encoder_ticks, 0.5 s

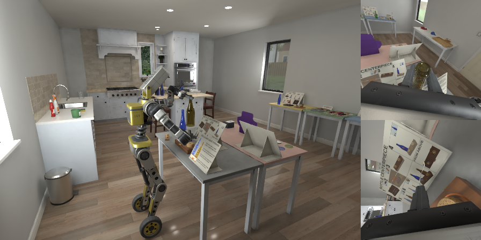R joints 39 40 -85 114 -28 -62 -34, 475 -89 138, 91 20 -36, -18 -60 -78, 0. L joints 82 12 -53 120 39 -86 -129, 433 -88 522, 72 -60 -34, -64 -77 -1, 28. Torso joints 447. Base. Camera -366 -1578 777, 40 88 -26, 91 -42 0
2496,2508,1080,3345,1731,1343,1665,0,2976,2180,1441,3419,2494,1073,578,28,447,0,0,2048

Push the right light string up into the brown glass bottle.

2483,2519,982,3302,1356,1309,1635,0,2976,2180,1441,3420,2493,1072,579,1,448,0,0,2048
